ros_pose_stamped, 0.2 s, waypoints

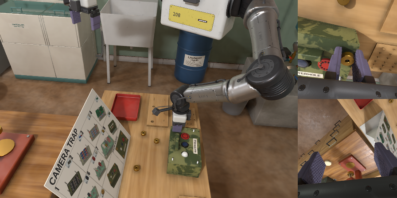R 410 -300 472, 0 0 -100, 0 100 0, 94. L 348 121 91, 0 -1 -100, -88 -47 0, 23. Base. Camera 1013 372 803, -67 -40 -63, -55 84 4
right_pose: {position: {x: 0.4099, y: -0.2997, z: 0.4721}, orientation: {x: 0.000, y: 1.000, z: -0.001, w: 0.000}}
right_gripper: {position: 0.0940}
left_pose: {position: {x: 0.3479, y: 0.1214, z: 0.0909}, orientation: {x: 0.858, y: -0.514, z: 0.001, w: 0.003}}
left_gripper: {position: 0.0235}
base: {forward: 0.0000, left: 0.0000, turn_left: 0.000}

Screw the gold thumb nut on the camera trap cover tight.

right_pose: {position: {x: 0.4095, y: -0.2996, z: 0.4720}, orientation: {x: 0.000, y: 1.000, z: 0.000, w: 0.000}}
left_pose: {position: {x: 0.3465, y: 0.1215, z: 0.0909}, orientation: {x: 0.728, y: -0.686, z: 0.002, w: 0.001}}
left_gripper: {position: 0.0375}
base: {forward: -0.0001, left: -0.0001, turn_left: 0.000}
